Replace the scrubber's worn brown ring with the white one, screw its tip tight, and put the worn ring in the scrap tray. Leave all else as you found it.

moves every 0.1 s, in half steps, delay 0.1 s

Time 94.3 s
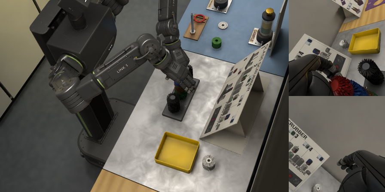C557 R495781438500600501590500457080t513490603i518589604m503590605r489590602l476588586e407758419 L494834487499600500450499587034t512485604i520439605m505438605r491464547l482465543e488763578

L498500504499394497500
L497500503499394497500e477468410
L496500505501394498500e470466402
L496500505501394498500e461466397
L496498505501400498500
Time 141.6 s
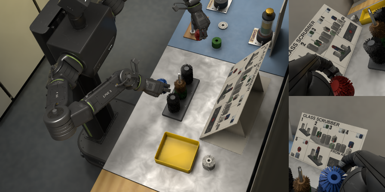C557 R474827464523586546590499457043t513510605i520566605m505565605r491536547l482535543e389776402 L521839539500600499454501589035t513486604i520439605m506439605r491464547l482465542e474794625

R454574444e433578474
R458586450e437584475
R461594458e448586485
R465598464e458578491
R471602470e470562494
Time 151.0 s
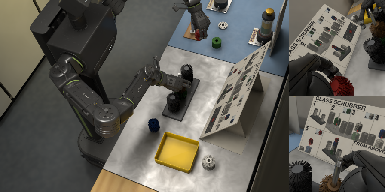C557 R494854487522586546590500457073t513496605i520583606m505582606r491534555l482533550e427797414 L521839539500600500454500589034t512486604i520439605m505439605r491464547l482465542e474795625

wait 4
R496498498
hold
hold
R496500498
R498504499
R498508499
R498512499
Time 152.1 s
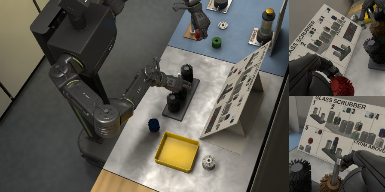C557 R494855487522586545590499457073t513496605i520583606m505582606r491534555l482533550e426798413 L521839539500600499454500589034t512486604i520439605m505439605r491464547l482465542e474795625

R496512498
R496512498
R496512498
R496512498
hold
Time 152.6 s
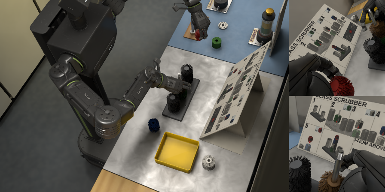C557 R494858486522586545590500457073t513496605i520583606m505582606r491534555l482533550e427800413 L521839539500600500454500589034t512486604i520439605m505439605r491464547l482465542e474795625

hold
Rl501500501
R496502498
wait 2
R498498499t500502500i500498500m500498500
Rt500504500i500496500m500496500e503492503
Rt500504500
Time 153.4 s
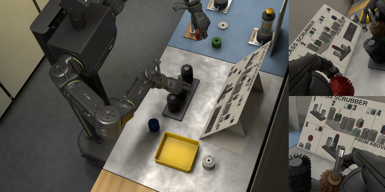C557 R494859487522587545590499457073t513496605i520582606m505582606r491534555l483533550e427800413 L521839539500600499454500589034t512486604i520439605m505439605r491464547l482465542e474795625

Rt500504500i500497500m500496500
Rt500504500i500497500m500495500
Rt500504500i500497500
Rt500504500i500497500m500495500
Rt500504500i500497500m500495500
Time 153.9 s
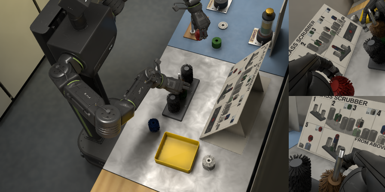C557 R494859487522586545590499457060t513503605i520577606m505575606r491534555l483533550e427799414 L521839539500600499454500589034t512486604i520439605m505439605r491464547l482465542e474795625

Ri500496500m500495500
Rt500503500m500495500
R496498498t500503500i500496500m500495500
Rt500499500i500496500m500500499
Ri500496500
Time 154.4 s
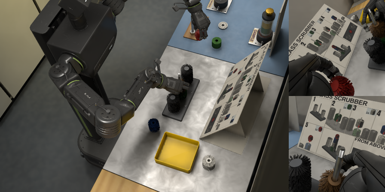C557 R494859487522586545590499457051t513506605i520572606m505569606r491534555l483533550e427799414 L521839539500600499454500589034t512486604i520439605m505439605r491464547l482465542e474795625

Ri500496500
Ri500495500
Ri500499500 Lt504472492i498513497
Rt500509500i499496500m500496500r500500499l500500499
Rt501517499i499492499m500492499r500500497l500500498
Rt501522497i499489498m500490498
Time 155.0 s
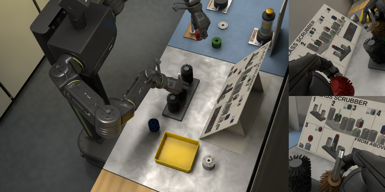C557 R494859487522586545590499457051t513505605i520568606m505570605r491534555l483533550e427799414 L521839539500600499454500589035t512486604i520439605m505439605r491464547l482465542e474795625

Rl500500498
Rt501522497i499487498m500488498r500500498l501500498
Rt501521497r500500498
Rr500500498l501500498
R496494498r500500498l500500498
R496492498
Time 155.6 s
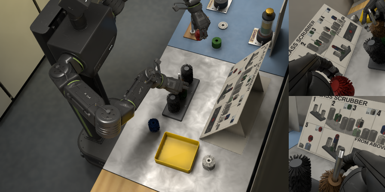C557 R494859487522586545590500457046t513508605i521566605m505568605r492534551l483533546e427799414 L521839539500600499454500589035t513486604i520439605m505439605r491464547l482465542e474795625

R496486498r500500498l500500498
R496484498 Lt501472492
R496484498
R496484498i498488498r500501498l500501499
R496482498
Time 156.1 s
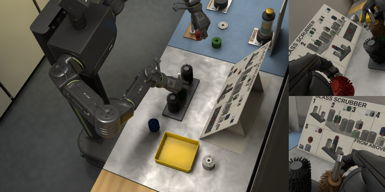C557 R494857487522586545590499457046t513508605i521567605m505568605r492534549l482533544e427798414 L521839539500600499454500589034t512486604i520439605m505439605r491464547l482465542e474795625

R497482497
R497484497
hold
hold
hold
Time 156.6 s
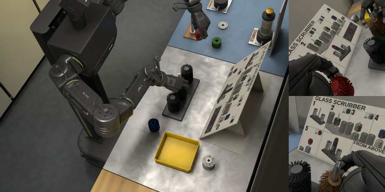C557 R494854486522586545590500457046t513508605i520567605m505568605r492535547l482534543e426796413 L521839540500600499454500589034t512486604i520439605m505439605r491464547l482465542e474795625

hold
R496494498
R496488498
R496480498
R496474498
R494466500
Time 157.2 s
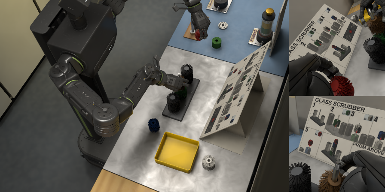C557 R494852486522586545590499457046t513508605i520567605m505567605r492535547l482534543e426796413 L521839539500600499454500589034t512486604i520439605m505439605r491464547l482465542e474795625

R494460498
R494456498e493470501
R494454498e491466501
R494454498e491466501
R494454498
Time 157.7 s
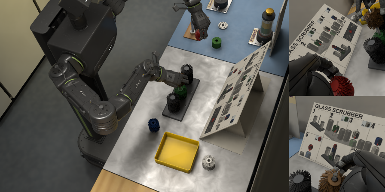C557 R494844486522586545590499457046t513508605i520567605m505568605r492535547l482534543e425791413 L521839539500600499454500589034t512486604i520439605m505439605r491464547l482465542e474795625

R494454498
R494452498
R494452500
R496452500
R496452500
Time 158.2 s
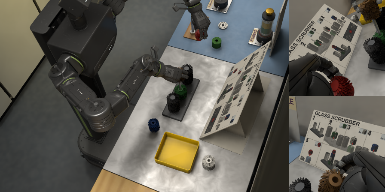C557 R494835486522586545590499457046t513508605i520567605m505568605r492535547l482534543e423785413 L521839539500600500454500589034t512486604i520439605m505439605r491464547l482465542e474795625

R496452500e490470504
R496458498
R496464498
R499472497
R499478497
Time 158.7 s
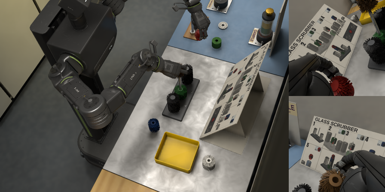C557 R493827486522586545590500457046t513508605i520566605m505568605r492535547l482534543e421780414 L521839539500600499454500589034t512486604i520439605m505439605r491464547l482465542e474795625

hold
hold
hold
hold
R494498489
R491498475
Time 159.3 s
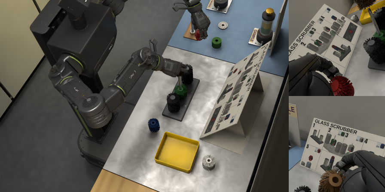C557 R494825486522586545590499457046t513508605i520566605m505568605r492535547l482534543e420779414 L521839539500600500454500589034t512486604i520439605m505439605r491464547l482465542e474795625

R489500454
R485500437
R482504419e438516456
R479508406e426520454
R482518399e425526455
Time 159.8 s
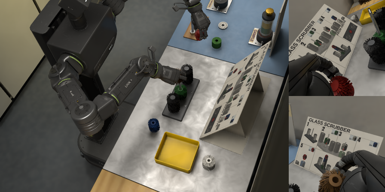C557 R491825476522586546590499457046t513508605i520566605m505568605r492535547l482534543e413781409 L521839539500600499454500589034t512486604i520439605m505439605r491464547l482465542e474795625

R484526398e427532458
R489538398e433538463
R493546399e441538471
R493550399
R493552399
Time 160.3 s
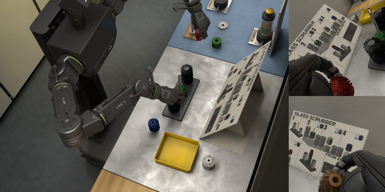C557 R489832455522586546590500457046t513508605i520566605m505568605r492535547l482534543e398787401 L521839539500600499454500589034t512486604i520439605m505439605r491464547l482465542e474795625

R493554399
R491554398
R491556398
R491558398e463524491
R494558402
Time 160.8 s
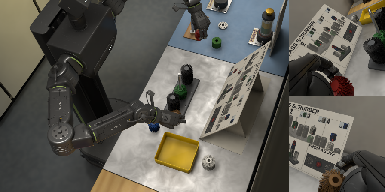C557 R487843435522586546590500457046t513508605i520566605m505568605r492535547l482534543e388795397 L521839539500600499454500589034t512486604i520439605m505439605r491464547l482465542e474795625

R496560407
R496568422
R496574438
R496586457i499489499m499488497r500501499l500501500
R496592472
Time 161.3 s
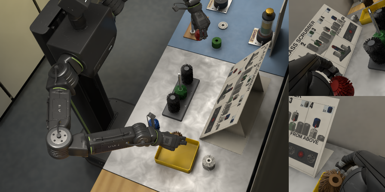C557 R486857419522586546590500457046t513508605i520566605m505568605r492535547l482534543e384800396 L521839539500600500454500589034t512486604i520439605m505439605r491464547l482465542e474795625

R497592488
R497584497498500499500e527526503
R497568501
R499550502
R497530501
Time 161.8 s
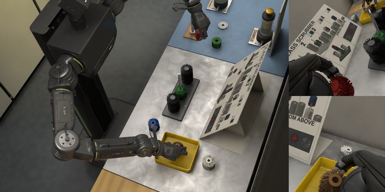C557 R486873417522586546590499457046t513508605i520566606m504567605r492535547l482535543e387805396 L521839539500600500454500589034t512486604i520439605m505439605r491464547l482465542e474795625

hold
hold
hold
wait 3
R498498504
hold
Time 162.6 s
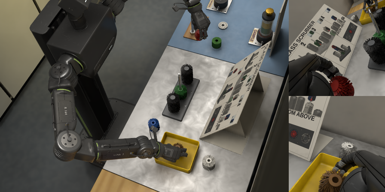C557 R486876417522586545590499457046t513508605i520566606m504567605r492535547l482535543e388807397 L521839539500600500454500589034t512486604i520439605m505439605r491464547l482465542e474795625

hold
R499500502
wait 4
R497500501
R497502501
R497504501
R497504501
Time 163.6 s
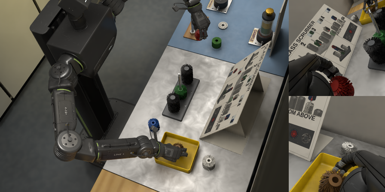C557 R486877417522586545590499457046t513508605i520566606m504567605r492535547l482535543e389807397 L521839539500600500454500589034t512486604i520439605m505439605r491464547l482465542e474795625

R497504501
R497504501
R498504499
R498504499
R498506499
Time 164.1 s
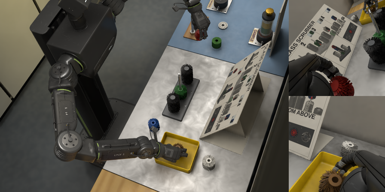C557 R486878417522586545590499457046t513508605i520566606m504567605r492535547l482535543e389808397 L521839539500600500454500589034t512486604i520439605m505439605r491464547l482465542e474795625

R497508501
R497498501
hold
hold
hold
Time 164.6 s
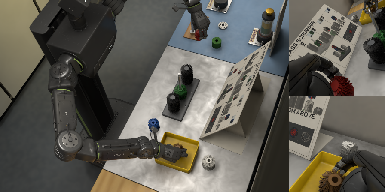C557 R486878417522586545590499457046t513508605i520566606m505567605r492535547l482535543e389808397 L521839539500600500454500589034t512486604i520439605m505439605r491464547l482465542e474795625

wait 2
Rt500513499i499493499m500493498
Rt500502500i500499500m500499500
Rt500499500i500501500m500501500
Rt500499500i500502500m500502500
Rt500499500i500502500m500502500
Rt500498500i500503500m500503500
Rt500493500i500510500m500508500r500500501l500500501
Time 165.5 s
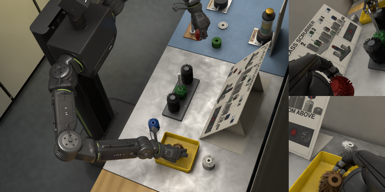C557 R486878417522586545590499457051t513505605i520569606m505570605r492535547l482535543e389808397 L521839539500600500454500589034t512486604i520439605m505439605r491464547l482465542e474795625

Rt500489500i500514500m500512501r500499503l501498503
Rt500493500i500511499m501510500r500498506l500498504
Rl500499502
Rl500500501
Rr500500502l500500501
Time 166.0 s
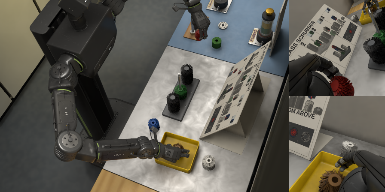C557 R486878417522586545590499457073t513496605i520582605m505582605r492533553l482533546e389808397 L521839539500600500454500589034t512486604i520439605m505439605r491464547l482465542e474795625

Rr500500502
hold
Rr500500502l500500501 Li499512497m500514495
Rl500500501
Rl501500503
R497492501
R497482501
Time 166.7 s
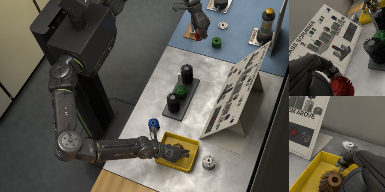C557 R486878417522586545590499457073t513496605i520582605m505582605r492533555l482533549e389808397 L521839539500600500454500589034t512486604i520439605m505439605r491464547l482465542e474795625

R497466501
R499454502
R503442499
R506434496
R520440489
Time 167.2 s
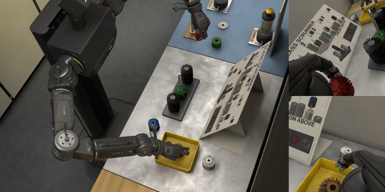C557 R487870417522586545590499457073t513496605i520582605m505582605r492533556l482533550e387805396 L521839539500600500454500589034t512486604i520439605m505439605r491464547l482465542e474795625

R536452482
R552472474
R566488467e562500513
R574494464e571506517
R576496463e572512520
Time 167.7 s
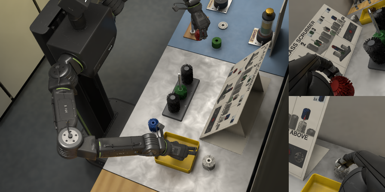C557 R496863412522586546591500458073t513496605i520582605m505582605r492533556l482533550e392803397 L521839539500600500454500589034t512486604i520439605m505439605r491464547l482465542e474795625

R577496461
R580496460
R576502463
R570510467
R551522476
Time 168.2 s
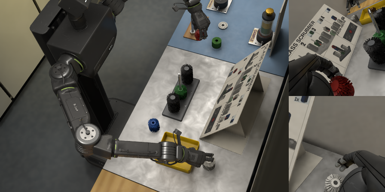C557 R511863404521586546591500458073t513496605i520582605m505582605r492533556l482533550e407807401 L521839539500600500454500589034t512486604i520439605m505439605r491464547l482465542e474795625

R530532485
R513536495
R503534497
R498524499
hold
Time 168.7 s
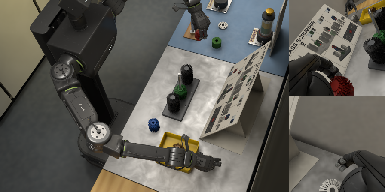C557 R517869401522586546591499458073t513496605i520582605m505582605r492533556l482533550e415814406 L521839539500600500454500589034t512486604i520439605m505439605r491464547l482465542e474795625

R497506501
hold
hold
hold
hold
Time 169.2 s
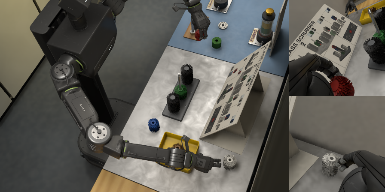C557 R517870401522586545590499457073t513496605i520582605m505582605r492533556l482533550e415815406 L521839539500600500454500589034t512486604i520439605m505439605r491464547l482465542e474795625

hold
hold
R500498500500502500500
R504496500501506498500
R511496500503510499500 Lt504472492m499514495
R515494500503514499500
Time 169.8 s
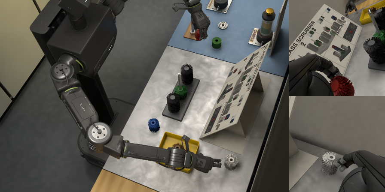C557 R517870401523586545590499456073t513496605i520582605m505582605r492533556l482533550e415815406 L521839539500600500454500589034t512486604i520439605m505439605r491464547l482465542e474795625

R522494500503520499500
R524494499503524497500e527478514
R529494499502526496500e534480517
R533492499503526497500
R535494500503526497500
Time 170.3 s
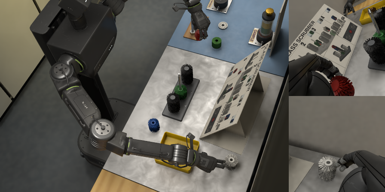C557 R522869401529585544584499445073t513496605i520582605m505582605r492533556l482533550e419812408 L521839539500600500454500589034t513486604i520439605m504439605r491464547l482465542e474795625

R537496500503526497500
R537498500501526498500 Lt501472492
R537500500501526498500
R536502502501524498500
R536502502501522498500
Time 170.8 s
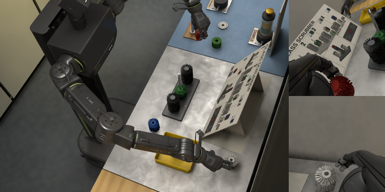C557 R530869400538584539572500431073t513496605i520582605m505582605r492533556l482533550e427809413 L521839539500600500454500589034t513486604i520439605m504439605r491464547l482465542e474795625

R535502504500518500500
R533504505500516500500
R526504505498512499500
R521502502498510499500
R511500500
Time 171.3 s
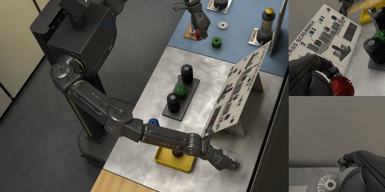C557 R538870400543583535563500423073t513496605i520582605m505582605r492533556l482533550e434812421 L521839539500600500454500589034t512486604i520439605m504439605r491464547l482465542e474795625

hold
hold
hold
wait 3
R493498501
hold
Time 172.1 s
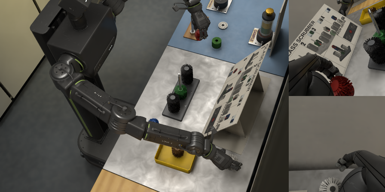C557 R540870400544584533561499421073t513496605i520582605m505582605r492533556l482533550e437813424 L521839539500600500454500589034t512486604i520439605m504439605r491464547l482465542e474795625

hold
hold
hold
R495502502
R496506500
R496512500
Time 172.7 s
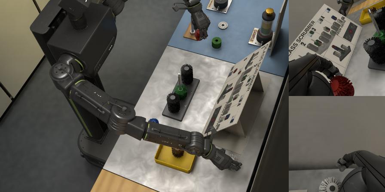C557 R540870400544584533561499421073t513496605i520582605m505582605r492533556l482533550e436813423 L521839539500600500454500589034t512486604i520439605m504439605r491464547l482465542e474795625

R496516500
R495522502
R493526501
R493528501
R493524501 Lt501473492
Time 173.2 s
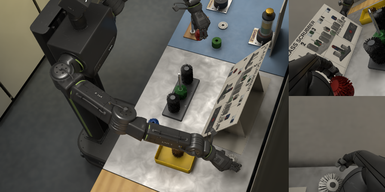C557 R540874400544584533561499421073t513496605i520582605m505582605r492533556l482533550e437816425 L521839539500600500454500589034t512486604i520439605m504439605r491464547l482465542e474795625

R493520501
R495514502
R496508500
hold
hold
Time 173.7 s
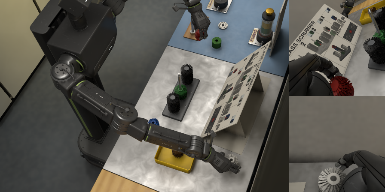C557 R539878400544584533561499421073t513496605i520582605m505582605r492533556l482533550e438819426 L521839539500600500454500589034t511486604i520439605m504439605r491464547l482465542e474795625

hold
hold
Rt500504500i500493500m500495500
hold
Ri500494500m500495500
Rt500504499i500494500m500495500
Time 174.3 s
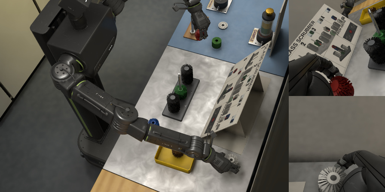C557 R539879400544584533561499421065t513500605i520576605m505578605r492533556l482533550e438820427 L521839539500600500454500589034t511486604i520439605m504439605r491464547l482465542e474795625

Ri500493500m500495500
Rt500504500m500495500
Rt500506500i500494500m500495500
Rt500507500i500494500m500495500
Rm500495500
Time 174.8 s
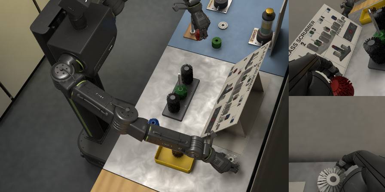C557 R539879400544584533561499421051t513505604i520568605m505571605r492533556l482533550e438820427 L521839539500600500454500589034t511486604i520439605m504439605r491464547l482465542e474795625

Rt500499500i499500500m500495500
Rt500501500i499499500m500500501
Rt500511500i499495500m500497500r500500499l500500499
Rt501522498i499491499m500493498r500500498l500500498
Rt502528496i499487499m500489497r500500497
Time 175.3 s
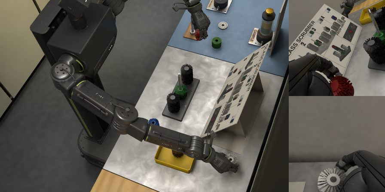C557 R539879400544584533561499421049t513507604i520568605m505568606r492533555l482533550e438820427 L521839539500600500454500589034t511486604i520439605m504439605r491464547l482465542e474795625

Rt502526496i499487498l500500498
Ri499486498m499487497r500500497l501500498
hold
Rr500500498l500500498
Rt502526495m500488497r500500498l500500498
hold
Rr500500498l500500498
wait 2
R493486501t501526496r499501499l500501499
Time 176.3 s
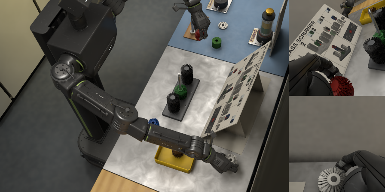C557 R539879400544584533561499421046t513508604i520567605m505567605r492533549l482533544e438820427 L521839539500600500454500589034t511486604i520439605m504439605r491464547l482465542e474795625

R489474500
R486462498 Lt503472492
R481456499500496500500e481456468
R467448495502486501500t502526495r500501499l500501499e469456454
R452442491502474501500e449458441
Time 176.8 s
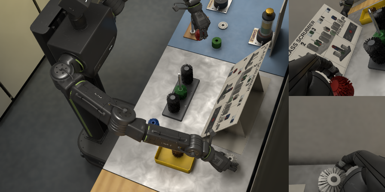C557 R538874400544584533561499421046t512508605i520567605m505567605r491534548l482534544e436815423 L521839539500600500454500589034t512486604i520439605m504439605r491464547l482465542e474795625

R439440491500466500500
R432440495501464498500
R430440505501466498500
R430438516501472498500r500501500
R429434529500478500500
